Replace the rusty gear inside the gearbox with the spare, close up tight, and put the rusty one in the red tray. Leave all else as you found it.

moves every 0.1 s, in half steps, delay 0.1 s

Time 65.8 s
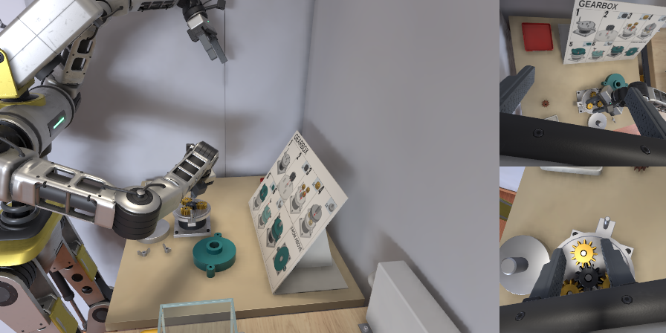C526 R452642488467585542578500563044e447598397 L476548533550581471483476404110e396512500

R476464482488536497500
R468504476486548498500
R464524475488554499500
R464528475490556497500
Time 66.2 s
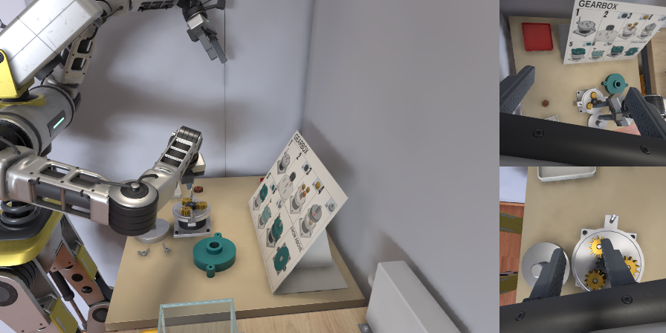C526 R447635485479589542591502541044e447592391 L476548533550581471483476404110e396512500

R464528473492558498500
R464528473494558498500
R464528473499558498500e488526484
R464528473501558498500
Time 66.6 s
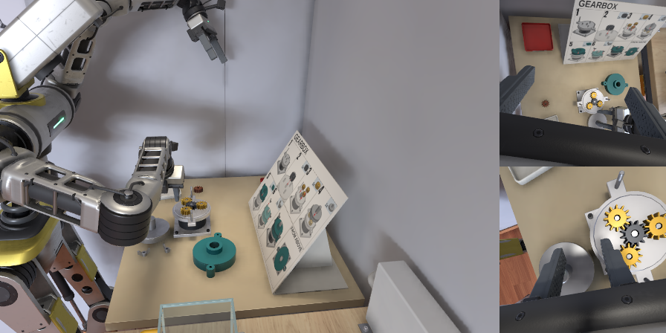C526 R440641479499591541600501499044e446593384 L476548533550581471483476404110e396512500

R466526475503556497500
R468524476505552497500
R474516482507540498500
R483512487505528497500
